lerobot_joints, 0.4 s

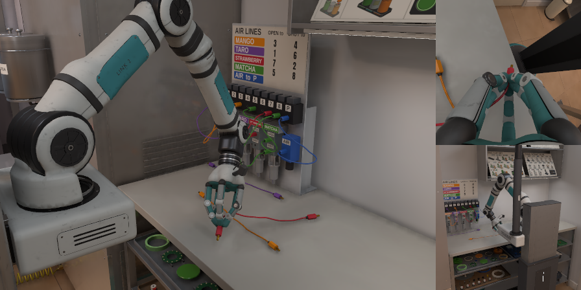R joints -14 46 103 -19 69 -84, 450 21 80, -48 -43 -76, -42 88 -23, 7, tips 0 -12 148, 9 -3 147, 5 9 146, -6 10 148, -8 -3 146. Torso joints 764. Base. Camera -85 -710 594, 55 77 -32, 81 -58 0
{"j1.pos": -14.0, "j2.pos": 45.9, "j3.pos": 102.7, "j4.pos": -18.6, "j5.pos": 69.1, "j6.pos": -84.0, "grip.pos": 4, "thumb_x.pos": 0.0, "thumb_y.pos": -11.9, "thumb_z.pos": 148.4, "index_x.pos": 9.1, "index_y.pos": -3.0, "index_z.pos": 146.6, "middle_x.pos": 5.2, "middle_y.pos": 8.5, "middle_z.pos": 146.4, "ring_x.pos": -6.0, "ring_y.pos": 10.3, "ring_z.pos": 148.0, "little_x.pos": -8.3, "little_y.pos": -2.8, "little_z.pos": 146.4, "t1.pos": 763.7, "forward.pos": 0.0, "left.pos": 0.0, "turn_left.pos": 0.0}

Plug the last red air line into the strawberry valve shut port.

{"j1.pos": -21.0, "j2.pos": 44.8, "j3.pos": 103.6, "j4.pos": -26.8, "j5.pos": 68.4, "j6.pos": -88.3, "grip.pos": 0, "thumb_x.pos": 0.0, "thumb_y.pos": -8.3, "thumb_z.pos": 146.7, "index_x.pos": 4.8, "index_y.pos": -1.8, "index_z.pos": 144.6, "middle_x.pos": 2.9, "middle_y.pos": 3.5, "middle_z.pos": 143.6, "ring_x.pos": -2.5, "ring_y.pos": 3.4, "ring_z.pos": 144.1, "little_x.pos": -3.6, "little_y.pos": -0.9, "little_z.pos": 144.0, "t1.pos": 763.7, "forward.pos": 0.1, "left.pos": -0.1, "turn_left.pos": 0.0}
